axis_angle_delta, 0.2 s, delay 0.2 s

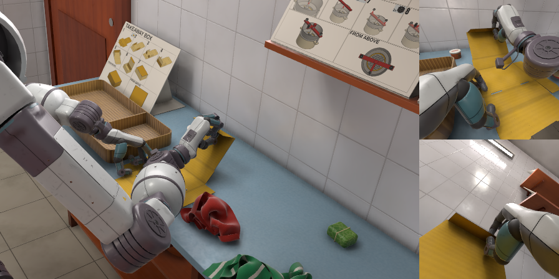R 781 -121 144, 95 3 -30, 30 2 95, 0, tips 24 47 133, 28 65 135, 9 56 79. L 533 -11 -1, -2 -51 -86, -100 6 -1, 25, tips 27 -26 132, 25 -88 133, 9 -54 91. Base. Camera -148 -1115 893, 58 65 -50, 77 -63 8

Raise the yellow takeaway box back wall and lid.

right position: -3.3 -0.1 2.6; rotation: -0.07 1.00 0.00 10.2; thumb: 0.0 -0.2 0.0; index: 0.0 0.1 0.0; middle: 0.0 0.0 0.0
left position: -0.1 0.0 -0.8; rotation: 0.55 0.59 -0.60 0.3; gripper: 2.7; thumb: -0.3 0.1 0.1; index: -0.1 -0.3 0.2; middle: 0.0 0.0 0.0
base: 0.0 0.0 0.0
